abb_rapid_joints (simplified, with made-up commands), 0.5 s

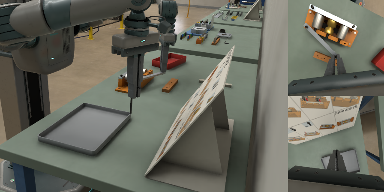R joints 111 44 -95 67 -80 105 -134, 694 -420 156, 0 0 -100, -39 -92 0, 4. L joints 116 24 -110 95 -66 80 96, 613 98 70, -1 0 -100, -53 85 0, 9. Torso joints 545. Base. Camera 986 -1111 467, -33 86 -39, 93 38 5
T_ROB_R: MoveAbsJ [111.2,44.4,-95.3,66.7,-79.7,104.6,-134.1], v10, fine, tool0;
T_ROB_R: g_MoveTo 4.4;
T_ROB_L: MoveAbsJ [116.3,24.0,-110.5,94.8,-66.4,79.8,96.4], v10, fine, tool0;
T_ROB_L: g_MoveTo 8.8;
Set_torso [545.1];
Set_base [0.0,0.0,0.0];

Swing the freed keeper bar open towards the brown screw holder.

T_ROB_R: MoveAbsJ [111.3,44.4,-95.3,66.7,-79.7,104.7,-134.1], v10, fine, tool0;
T_ROB_R: g_MoveTo 0.0;
T_ROB_L: MoveAbsJ [109.5,18.2,-103.4,81.8,-70.8,85.8,30.7], v150, fine, tool0;
T_ROB_L: g_MoveTo 0.0;
